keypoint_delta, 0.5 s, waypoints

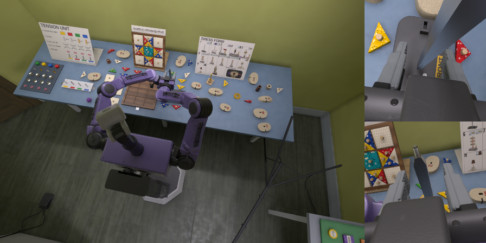R -85 1020 737, 17 26 95, 98 0 -18, 50. L -85 1221 736, 70 71 -12, -18 1 -98, 50. Base. Camera 1331, -1 93 36, 100 1 0

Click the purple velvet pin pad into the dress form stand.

R509477438500508498500508498 L389463518495501485501502516 B500500500
